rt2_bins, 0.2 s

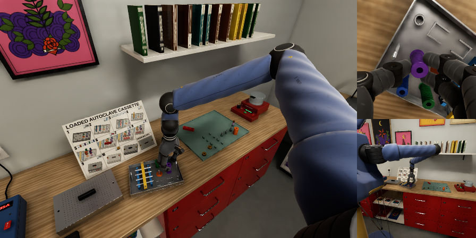R 658 -229 63, -2 6 -100, -37 93 6, 13, tips 0 -18 176, 15 18 178, -15 17 178. Base. Camera 137 -44 755, 73 -34 -59, -42 -91 0

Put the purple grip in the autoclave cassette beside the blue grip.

0 128 128 124 128 128 128 254 128 128 128 128 128 128 128 128 128 128 128 128
